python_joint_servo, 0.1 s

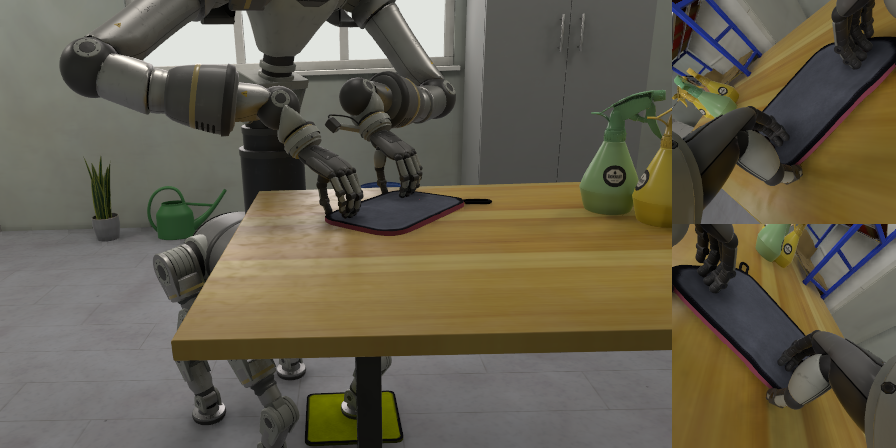R joints 30 64 -49 126 14 -51 55, 494 -217 764, 7 2 -100, 97 24 7, 33, tips 12 16 104, 18 61 105, 3 62 105, -11 62 102, -23 66 92. L joints 54 17 -81 113 -3 -93 78, 481 -61 764, 7 0 -100, -100 5 -7, 36, tips 13 -15 104, 17 -63 105, 4 -63 105, -10 -63 102, -23 -65 92. Torso joints 195. Camera 1168 -868 1030, -69 66 -30, 70 72 -3
right.servo_j([0.522, 1.111, -0.849, 2.192, 0.249, -0.882, 0.955])
right.gripper.move(0.033)
right.move_thumb(0.012, 0.016, 0.104)
right.move_index(0.018, 0.061, 0.105)
right.move_middle(0.003, 0.062, 0.105)
right.move_ring(-0.011, 0.062, 0.102)
right.move_little(-0.023, 0.066, 0.092)
left.servo_j([0.935, 0.290, -1.406, 1.965, -0.056, -1.629, 1.367])
left.gripper.move(0.036)
left.move_thumb(0.013, -0.015, 0.104)
left.move_index(0.017, -0.063, 0.105)
left.move_middle(0.004, -0.063, 0.105)
left.move_ring(-0.010, -0.063, 0.102)
left.move_little(-0.023, -0.065, 0.092)
torso.move(0.195)

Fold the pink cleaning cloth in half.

right.servo_j([0.522, 1.101, -0.848, 2.178, 0.233, -0.874, 0.955])
right.gripper.move(0.004)
right.move_thumb(0.014, 0.039, 0.098)
right.move_index(0.017, 0.049, 0.102)
right.move_middle(0.003, 0.055, 0.103)
right.move_ring(-0.011, 0.057, 0.102)
right.move_little(-0.023, 0.058, 0.092)
left.servo_j([0.935, 0.293, -1.416, 1.954, -0.081, -1.615, 1.372])
left.gripper.move(0.013)
left.move_thumb(0.015, -0.035, 0.100)
left.move_index(0.017, -0.054, 0.104)
left.move_middle(0.004, -0.058, 0.104)
left.move_ring(-0.010, -0.059, 0.102)
left.move_little(-0.023, -0.060, 0.092)
torso.move(0.194)
